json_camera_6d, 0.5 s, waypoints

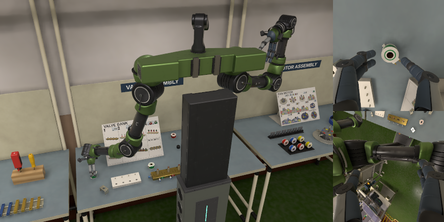R 528 -302 1480, -41 90 12, 63 19 76, 126, tips 0 -75 146, 12 74 147, -12 74 147. L -495 407 1850, 1 88 48, -23 -47 85, 56, tips 0 37 146, 12 -36 146, -12 -36 147. Base. Camera 2111, 0 -88 -48
{"right": {"position": [0.528, -0.302, 1.480], "rotation": [-0.658, -0.391, 0.644, 0.629, 0.186, 0.755], "gripper": 0.126, "thumb": [0.000, -0.075, 0.146], "index": [0.012, 0.074, 0.147], "middle": [-0.012, 0.074, 0.147]}, "left": {"position": [-0.495, 0.407, 1.850], "rotation": [-0.973, 0.116, -0.198, -0.229, -0.466, 0.854], "gripper": 0.056, "thumb": [0.000, 0.037, 0.146], "index": [0.012, -0.036, 0.146], "middle": [-0.012, -0.036, 0.147]}, "base": [0.000, 0.000, 0.000]}

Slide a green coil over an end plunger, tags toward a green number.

{"right": {"position": [0.528, -0.302, 1.480], "rotation": [-0.658, -0.391, 0.644, 0.628, 0.186, 0.755], "gripper": 0.126, "thumb": [0.000, -0.075, 0.146], "index": [0.012, 0.074, 0.147], "middle": [-0.012, 0.074, 0.147]}, "left": {"position": [-0.500, 0.429, 1.868], "rotation": [-0.971, 0.120, -0.206, -0.238, -0.465, 0.853], "gripper": 0.056, "thumb": [0.000, 0.037, 0.146], "index": [0.012, -0.036, 0.146], "middle": [-0.012, -0.036, 0.147]}, "base": [0.000, 0.000, 0.000]}
